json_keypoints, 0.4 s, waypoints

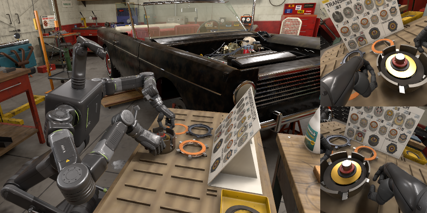R 456 -144 47, 6 33 -94, 98 -18 0, 5, tips 17 31 107, 18 58 108, 6 44 74, -10 40 66, -22 39 60. L 489 34 46, -6 -32 -95, -98 18 0, 0, tips 17 -41 106, 20 -50 107, 7 -45 64, -10 -43 56, -21 -42 52. Base. Camera 589 -1014 642, -11 91 -40, 99 11 -3
{"right": {"points": [448.9, -183.6, 160.0, 443.9, -141.6, 47.0, 468.6, -146.2, 47.0], "thumb": [17.3, 30.8, 106.7], "index": [18.2, 58.3, 108.3], "middle": [6.2, 43.5, 74.0], "ring": [-10.2, 40.3, 66.2], "little": [-21.5, 39.1, 59.9]}, "left": {"points": [496.0, 72.2, 159.6, 479.4, 35.4, 46.2, 499.1, 31.8, 46.2], "thumb": [17.0, -41.1, 106.2], "index": [19.7, -50.0, 107.4], "middle": [6.9, -44.8, 63.8], "ring": [-9.8, -42.8, 56.5], "little": [-21.5, -41.6, 52.0]}, "base": [0.0, 0.0, 0.000]}

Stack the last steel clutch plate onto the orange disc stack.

{"right": {"points": [448.6, -182.1, 155.6, 445.4, -140.4, 42.6, 466.5, -144.3, 42.6], "thumb": [17.4, 33.9, 106.4], "index": [18.5, 56.3, 108.0], "middle": [6.2, 43.7, 74.1], "ring": [-10.2, 40.4, 66.0], "little": [-20.5, 39.1, 59.9]}, "left": {"points": [496.3, 73.5, 157.4, 478.8, 35.3, 44.6, 498.5, 31.6, 44.6], "thumb": [20.0, -58.0, 94.2], "index": [22.6, -34.9, 95.4], "middle": [6.9, -44.8, 63.7], "ring": [-9.8, -43.0, 56.2], "little": [-21.2, -41.0, 52.5]}, "base": [0.0, -0.1, 0.000]}
